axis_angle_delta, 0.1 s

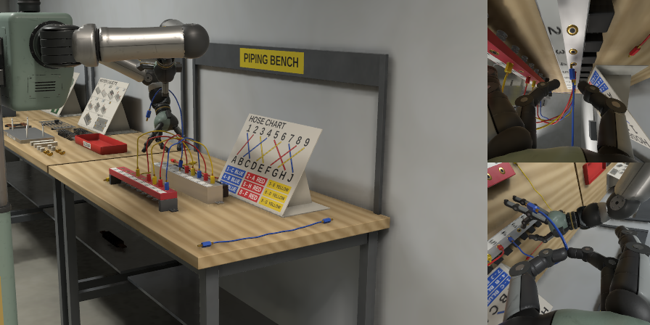R 550 145 362, 29 71 -64, 24 60 77, 0, tips 0 -11 129, 23 77 145, 0 5 131, -23 89 140. L 592 171 137, -8 -64 -77, 99 -12 0, 28, tips 0 24 145, 23 -102 129, 0 -22 147, -23 -103 129. Base. Camera -489 -2064 608, 52 83 -21, 85 -53 0

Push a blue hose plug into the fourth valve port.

right position: 0.0 0.0 0.0; gripper: 0.0; thumb: 0.0 0.4 -0.2; index: 0.0 0.1 0.0; middle: 0.0 -0.7 -0.4; ring: 0.0 0.0 -0.1
left rotation: 0.99 0.04 -0.10 0.1; gripper: 2.9; thumb: 0.0 0.0 0.0; index: 0.0 0.0 0.1; middle: 0.0 -0.1 0.0; ring: 0.0 0.0 0.0
base: 0.0 0.0 0.0
